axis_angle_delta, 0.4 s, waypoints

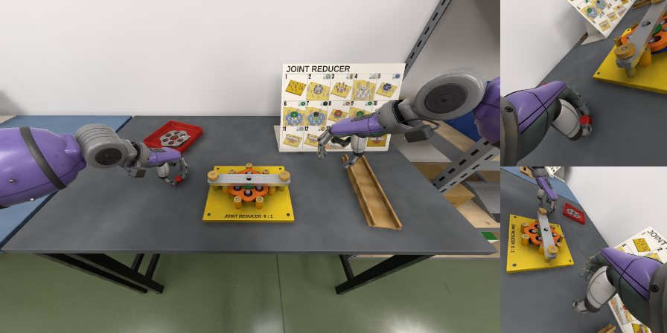R 508 -223 121, 1 0 -100, 71 70 1, 45, tips 14 17 124, 24 77 126, 6 77 125, -10 40 66. L 531 231 16, 0 0 -100, -86 50 0, 16, tips 16 -32 124, 24 -62 125, 6 -63 125, -10 -41 60. Base. Head 0 45. Camera 182 0 418, 71 0 -71, 0 -100 0

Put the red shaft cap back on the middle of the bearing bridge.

right position: 0.0 0.0 0.0; thumb: 0.0 0.0 0.0; index: 0.0 0.0 0.0; middle: 0.0 0.0 0.0; ring: 0.0 0.0 0.0
left position: 0.0 0.0 0.7; gripper: 0.1; thumb: 0.1 -1.8 -0.5; index: -0.1 0.8 -0.2; middle: 0.0 1.0 -0.4; ring: 0.0 -0.1 -0.3
head: 0.1 -0.1
